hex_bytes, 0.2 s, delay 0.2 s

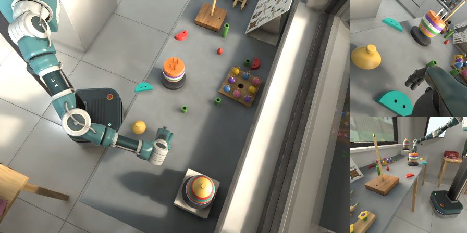R -24 1217 368, 0 100 2, 22 -2 98, 58, tips 15 10 125, 23 83 126, 6 83 125, -10 40 66, -21 39 59. Base. Camera 2061, 3 93 38, 100 -4 0

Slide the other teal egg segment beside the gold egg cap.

7F880283C80080080064D800800800800800800800800800800800800800800800800800800
